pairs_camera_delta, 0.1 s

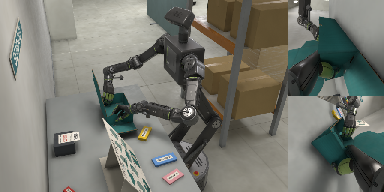R -254 42 2008, -29 92 27, 38 37 -85, 3, tips 20 42 122, 21 60 124, 5 60 124, -13 61 121, -29 61 109. L -177 148 1818, -71 68 14, 36 54 -76, 0, tips 16 -39 123, 21 -50 125, 4 -50 124, -13 -49 121, -29 -50 110. Base. Camera 1119, -1 -85 -53

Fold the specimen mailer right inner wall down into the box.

R: position x=-1 y=+5 z=+2 rotation rx=-3.1 ry=-4.1 rz=+6.5 grip=-3 thumb thumb_x=+3 thumb_y=+32 thumb_z=-19 index index_x=-1 index_y=-17 index_z=-7 middle middle_x=+0 middle_y=-8 middle_z=-3 ring ring_x=+1 ring_y=-3 ring_z=-1 little little_x=+1 little_y=-2 little_z=+0 | L: position x=+0 y=-2 z=+0 rotation rx=+0.3 ry=-0.3 rz=+0.2 thumb thumb_x=+3 thumb_y=-37 thumb_z=-21 index index_x=-3 index_y=+23 index_z=-12 middle middle_x=+2 middle_y=+9 middle_z=-6 ring ring_x=+2 ring_y=+5 ring_z=-3 little little_x=+2 little_y=+3 little_z=-1 | base forward=+0 left=+0 turn_left=+0.0
